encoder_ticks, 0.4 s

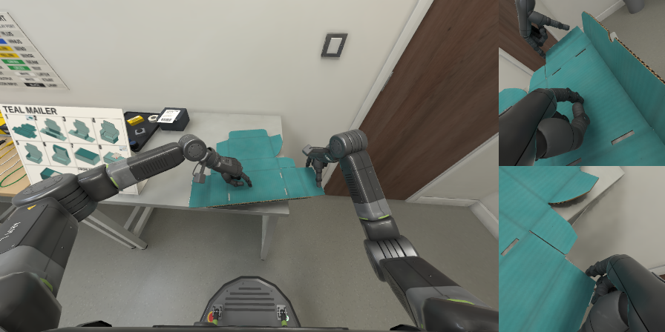R joints 34 23 -14 100 27 -99 13, 509 -247 868, -20 -2 -98, 98 9 -20, 72, tips 15 -12 123, 15 107 123, 6 43 74, -10 40 66, -21 39 60. L joints 68 38 -77 95 90 -55 -32, 463 64 859, 0 -2 -100, -17 99 -2, 0, tips 33 -78 95, 29 -109 122, 6 -40 64, -10 -38 59, -22 -37 55. Torso joints 294. Base. Camera 91 1 1383, 67 1 -75, 1 -100 0
2437,2313,1886,3182,2352,922,2192,72,15,-12,123,15,107,123,6,43,74,-10,40,66,-21,39,60,2819,2481,1169,3126,3070,1422,1686,0,33,-78,95,29,-109,122,6,-40,64,-10,-38,59,-22,-37,55,294,0,0,2048

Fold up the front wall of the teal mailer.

2380,2320,1907,3275,2315,871,2282,71,15,-12,123,16,104,124,6,43,75,-10,40,65,-21,39,60,2822,2478,1163,3124,3060,1418,1694,0,33,-78,95,28,-105,123,6,-40,64,-10,-38,58,-22,-37,55,294,0,0,2048
